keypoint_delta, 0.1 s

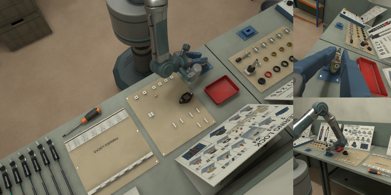R 216 888 611, 78 46 42, 53 -12 -84, 18. Camera 964, -5 90 43, 100 5 0

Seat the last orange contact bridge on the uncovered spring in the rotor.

R495489499504498495502498494
